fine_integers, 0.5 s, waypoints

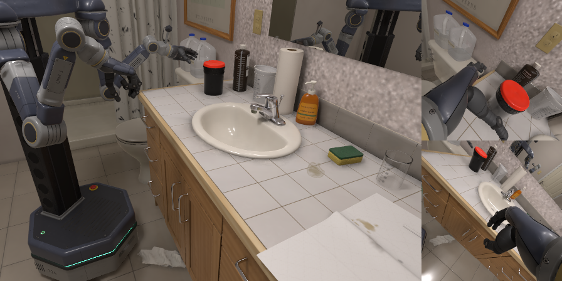R 441 -131 999, 4 8 -100, 50 86 9, 30, tips 15 24 124, 24 69 125, 6 70 125, -10 40 66, -22 39 59. L 420 520 968, 87 15 -47, 17 -99 0, 96, tips 15 36 106, 21 -129 107, 4 -130 108, -13 -131 105, -31 -125 84. Camera 967 -859 1324, -27 83 -49, 94 33 3
44065,-13064,99871,8092,30120,1349,3036,1522,2410,12391,2388,6914,12520,579,6977,12487,-994,4008,6600,-2158,3936,5933,42047,52039,96795,-26107,-2273,-15671,9600,1528,3614,10650,2104,-12930,10739,440,-12996,10847,-1256,-13061,10462,-3059,-12480,8365

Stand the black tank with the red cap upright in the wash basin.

44093,-13049,99834,8093,30123,1340,3013,1529,2486,12394,2421,6924,12508,570,6936,12483,-997,4004,6566,-2168,3936,5978,49242,53404,92044,-26073,-2361,-15619,9600,1517,2771,11344,2100,-11985,11569,442,-12062,11663,-1252,-12113,11258,-2815,-11838,9130
